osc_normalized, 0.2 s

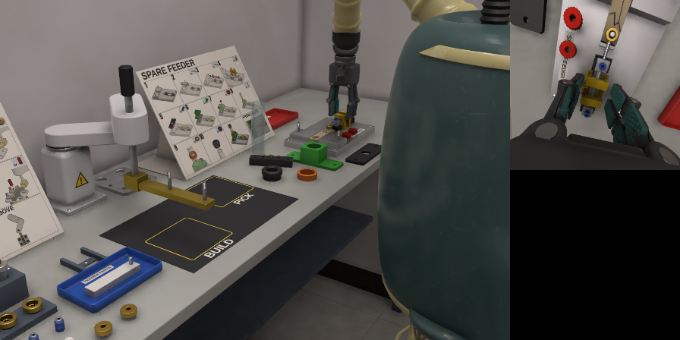R 584 -655 921, -1 1 -100, 100 -3 -1, 48. Base. Camera -132 960 1449, 50 -78 -38, -84 -54 0

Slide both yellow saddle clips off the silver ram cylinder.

[0.006, -0.001, -0.040, 0.000, 0.000, 0.000, 0.15, 0.000, 0.000, 0.000]
